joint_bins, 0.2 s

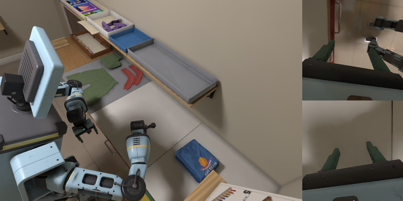R joints 98 52 -82 107 70 -77 -125, 526 -251 853, 21 7 -98, 1 -100 -7, 70. L joints 88 12 -86 130 60 -100 16, 276 -22 851, 7 -13 -99, -99 9 -8, 90. Torso joints 409. Base. Camera 201 -669 1831, 44 49 -75, 77 -64 3

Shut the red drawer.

128 128 128 128 128 128 128 162 128 129 130 128 130 129 127 208 128 128 128 128
